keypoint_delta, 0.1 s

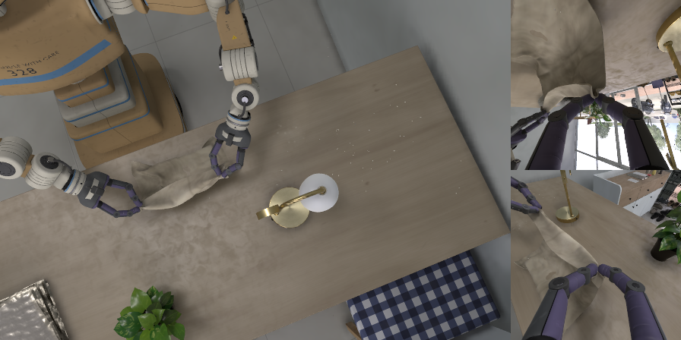R -318 1017 78, 75 60 -29, -37 0 -93, 0, tips 0 -5 147, 0 11 147. L -88 1023 169, -28 65 -70, 93 0 -37, 0, tips 0 6 147, 0 -10 148. Camera 1937, 0 99 17, 100 0 0

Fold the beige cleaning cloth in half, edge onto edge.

R507534471510488499506488491t500509496i500486494 L512529472501495496501496495t500483491i500524488
